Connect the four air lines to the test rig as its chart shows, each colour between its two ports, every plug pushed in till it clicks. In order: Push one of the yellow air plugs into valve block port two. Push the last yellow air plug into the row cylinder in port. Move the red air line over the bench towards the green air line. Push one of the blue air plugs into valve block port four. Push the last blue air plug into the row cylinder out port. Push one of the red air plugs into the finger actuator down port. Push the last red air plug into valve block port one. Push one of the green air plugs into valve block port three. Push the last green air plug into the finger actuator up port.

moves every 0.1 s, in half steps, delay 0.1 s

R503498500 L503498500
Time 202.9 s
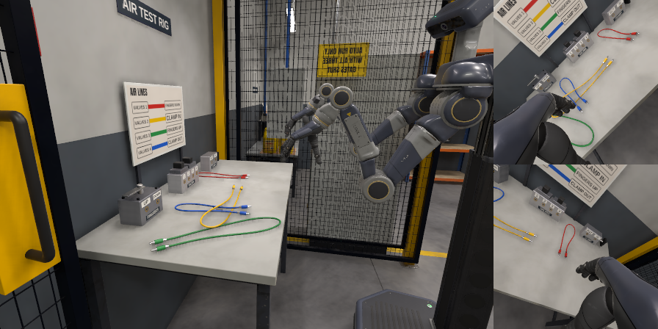C515 R563549562500600500408500539096t515488623i521606624m504606625r487607622l472604602e632559545 L547555466500600500592500461096t515512623i521394624m504394625r487393622l472396602e603571444

R503492500 L503492500
R503480500e499480501 L503480500e499480501
R503464500e500464500 L501464499e500464500
R503454500e500456500 L501454499e500456500
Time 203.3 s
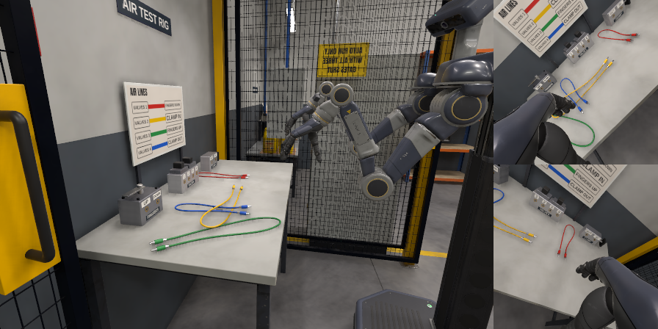C515 R563545562500600500408500539096t515488623i521606624m504606625r487607622l472604602e632557545 L547552466500600500592500461096t515512623i521394624m504394625r487393622l472396602e603570444

R501458499e500458500 L503458500e501458499
R501470499e503468500 L503470500e504468499
R503486500e503484500 L501486499e504484499
hold
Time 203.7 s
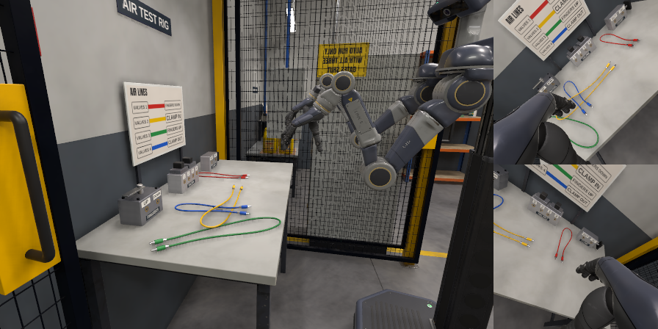C515 R563538562500600500408500539096t515488623i521606624m504606625r487607622l472604602e632549545 L547544466500600500592500461096t515512623i521394624m504394625r487393622l472396602e603561444

hold
L503498500
hold
hold
B503501501
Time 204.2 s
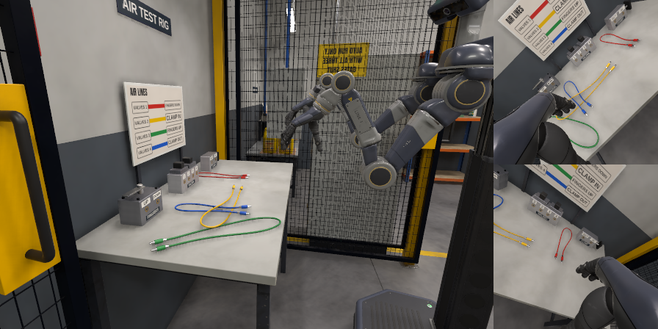C515 R563538562500600500408500539096t515488623i521606624m504606625r487607622l472604602e632548545 L547544466500600500592500461096t515512623i521394624m504394625r487393622l472396602e603561444

B509502504
B516503506
B522504508
B527506511
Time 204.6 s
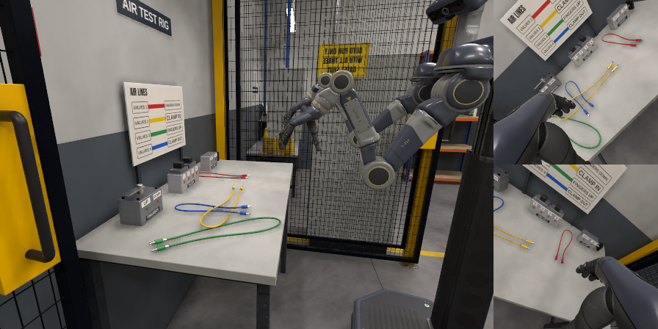C515 R560537562500600500408500538096t515488623i521606624m504606625r487607622l472604602e628548546 L544544465500600500592500462096t515512623i521394624m504394625r487393622l472396602e600560444

B532507514
B538508515
B542509517
B546510518
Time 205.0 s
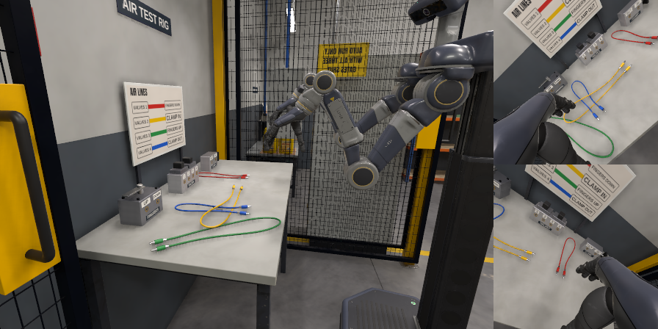C515 R542537559500600500406500534096t515488623i521606624m504606625r487607622l472604602e611548546 L530544463500600500594500466096t515512623i521394624m504394625r487393622l472396602e587560444

B549511520
B552511521
B554512522
B556512522
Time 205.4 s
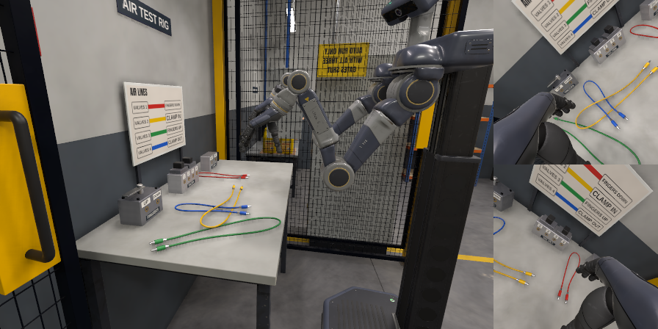C515 R515538554500600500404500529096t515488623i521606624m504606625r487607622l472604602e585548545 L509544457500600500596500471096t515512623i521394624m504394625r487393622l472396602e568560441

B557512523
B556512523
B555512522
B554512521
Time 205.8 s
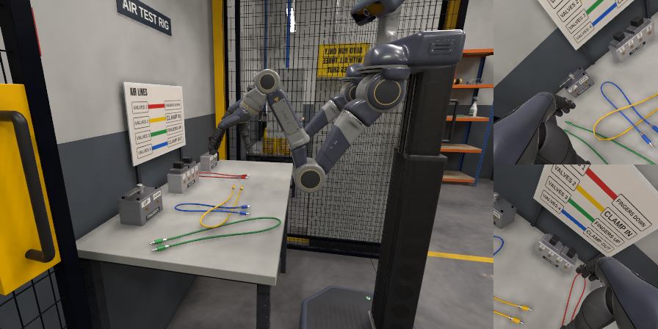C515 R484538547500600500402500522096t515488623i521606624m504606625r487607622l472604602e555548542 L485544449500600500598500478096t515512623i521394624m504394625r487393622l472396602e545560438

R504498499 B552511521
B549510520
B545510519
B541509517
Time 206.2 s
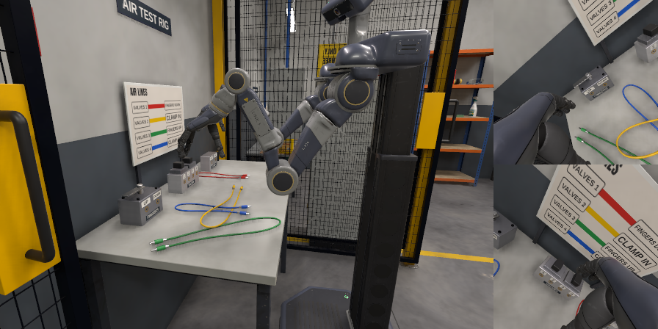C515 R457538538500600500401500516096t515488623i521606624m504606625r487607622l472604602e528548538 L464545440500600500599500484096t515512623i521394624m504394625r487393622l472396602e524561433

B536508514
B531507512
B526505510
B520504508
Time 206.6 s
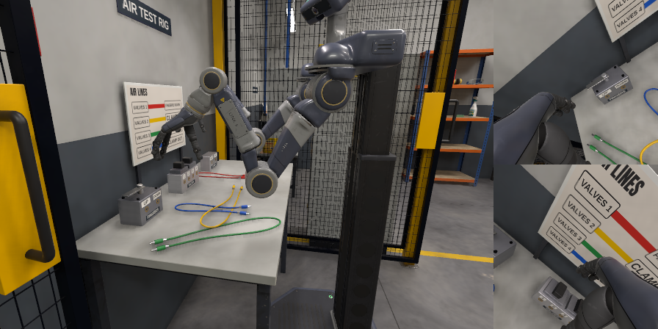C515 R438538530500600500401500511096t515488623i521606624m504606625r487607622l472604602e508548534 L449545433500600500599500489096t515512623i521394624m504394625r487393622l472396602e510561428

B514503506
B508502503
hold
hold
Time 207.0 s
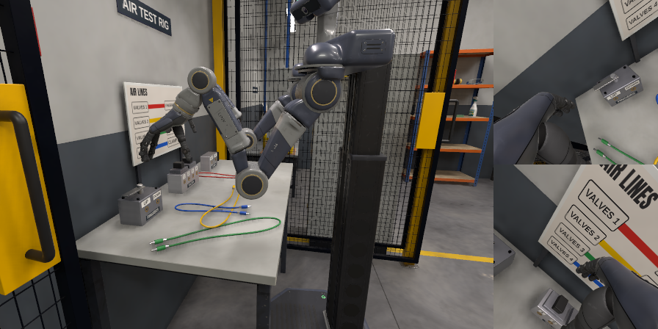C515 R430538527500600500400500509096t515488623i521606624m504606625r487607622l472604602e501548532 L443545430500600500600500491096t515512623i521394624m504394625r487393622l472396602e504561427

hold
hold
hold
hold
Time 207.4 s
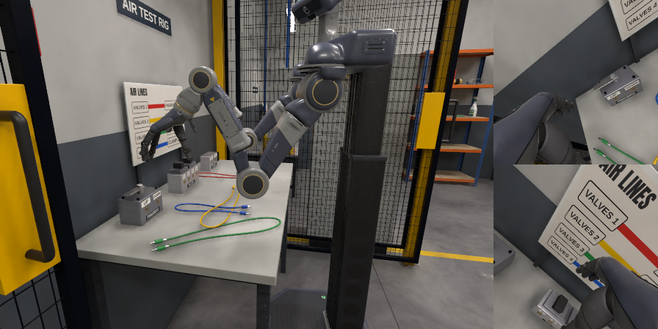C515 R430537527500600500400500509096t515488623i521606624m504606625r487607622l472604602e501548532 L444544430500600500600500491096t515512623i521394624m504394625r487393622l472396602e504561427

hold
hold
hold
Ri499500500m500495500r500499500
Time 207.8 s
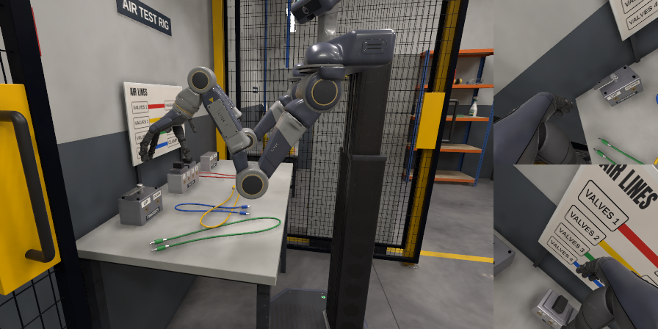C515 R430538527500600500400500509096t515488623i521606624m504606625r487607622l472604602e501548532 L444544430500600500600500491096t515512623i521394624m504394625r487393622l472396602e504560427

Ri497500500m500471496r500482501l500495503
Ri495500500m501447477r501452490l503467506
Ri495500500m502448460r502438461l507440489
Rm502469456r502457449l507443460
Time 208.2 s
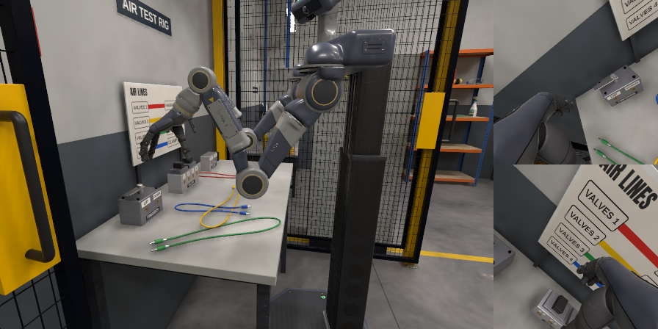C515 R430538527500600500400500509087t515488623i518605624m504574619r488584622l473594607e501548532 L444544430500600500600500491096t515512623i521394624m504394625r487393622l472396602e504560427

Rm501490472r501483462l502471455
Rm500499489r501498481l500496471
Rm500499496l500501489
Rr500500495l501500496
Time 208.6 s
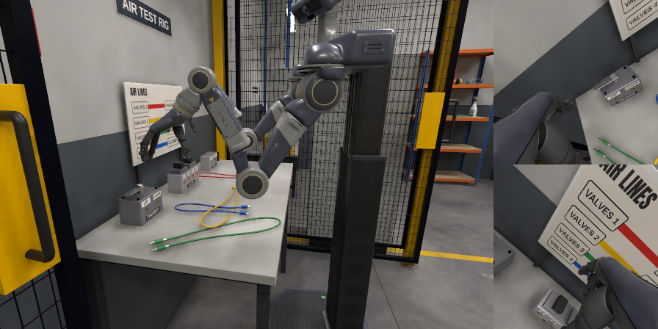C515 R430538527500600500400500509072t515488623i515605624m506544576r490540571l478539564e501548532 L444544430500600500600500491096t515512623i521394624m504394625r487393622l472396602e504560427

Rr500500498
hold
hold
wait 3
R510506502499512501500t500508502i500486502
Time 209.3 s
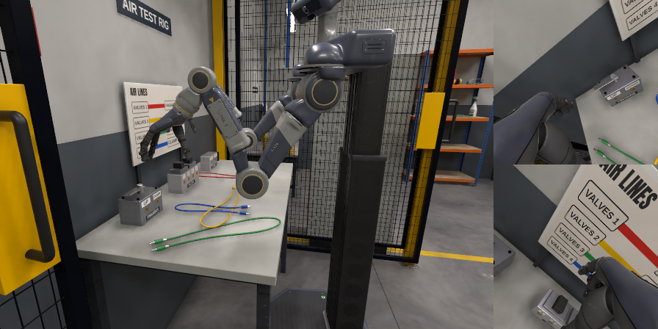C515 R430538527500600500400500509071t515488623i515605624m506543574r490540566l479539560e501548532 L444544430500600500600500491096t515512623i521394624m504394625r487393622l472396602e504560427

R518512502497524500500t500512501i500483498
R527518500496536501500t500512501i500485496
R533524500494546503500t500510498i500488486
R537528502494552503500t500509493i501488485
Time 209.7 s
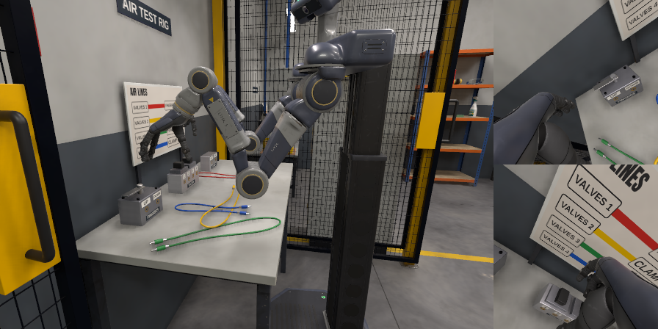C515 R434541527499600497405500530050t515500625i515587621m506543574r490540566l479539560e503551530 L444544430500600500600500491096t515512623i521394624m504394625r487393622l472396602e504560427

R537528502494554503500t500512486i501490489
R538530503494556503500t500511484i501490495
R538530503494556503500t501511489i501494499
R537530502496554504500t501511495i501495500
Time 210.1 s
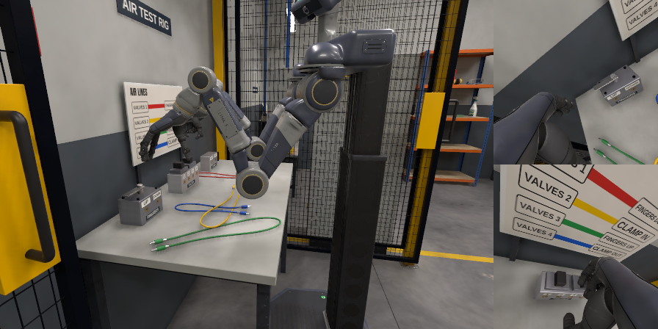C515 R442548527495600494425500567028t516515609i517572608m506543574r490540566l479539560e510557526 L444544430500600500600500491096t515512623i521394624m504394625r487393622l472396602e504560427

R535530503497554506500t501510498i500495500e527516470
R535528503497554506500t500504499i500498499l500500499e532514446
R537528502497556506500t500506497i501491496m500500498r500501498l500500498e534508433
R535530500498556504500t501500500i500498500m500501500r500501500l500500499e535504435
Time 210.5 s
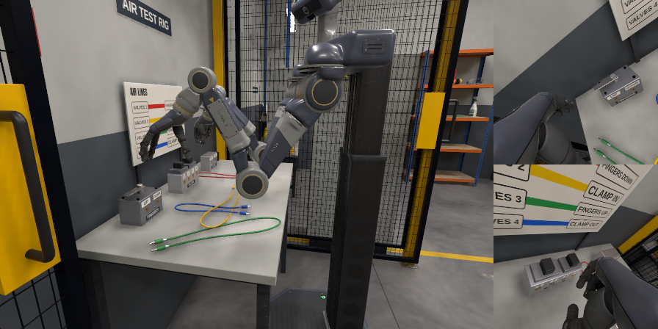C515 R449554528487599494459500591015t517525606i517567607m506543574r490540566l479539560e517561519 L444544430500600500600500491096t515512623i521394624m504394625r487393622l472396602e504561427

R535532500498554504500t501501500e534500439
R537532502500554506500i500500501r500500501e533498445
R537532504500554506500t501509497i502491496m500500499r500500498l501500499e532494446
R537532504500554506500t500502500i500501500m500500501r500499500l500500501e528490447
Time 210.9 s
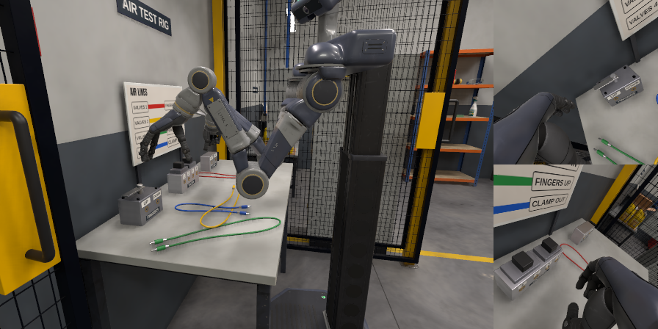C515 R456561528481598500500500600012t518527606i518564607m506544574r490541566l478539559e525562506 L444544430500600500600500491096t515512623i521394624m504394625r487393622l472396602e504560427

R537534504503556506500t500500501l500500501e523486451
R534534504503556506500r500500501l500500501e519482455
R532536503503554506500e513478455
R532536503503554506500e509476456
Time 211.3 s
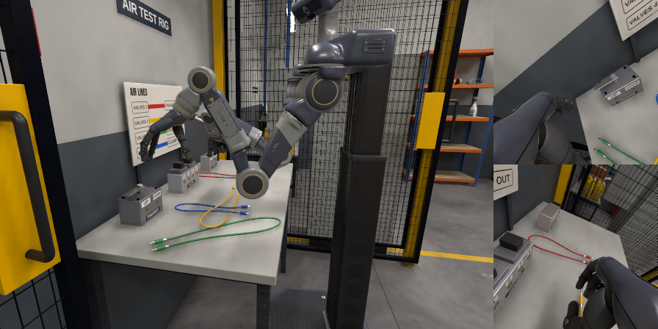C515 R464569529479597509541500591011t518529606i518566607m506544574r490540566l478539560e531559495 L444544430500600500600500491096t515512623i521394624m504394625r487393622l472396602e504560427

R532536503504556504500e504474461
R534536504504556504500e500472465
R535538506504554504500e496472469
R534540507506554503500e491468470
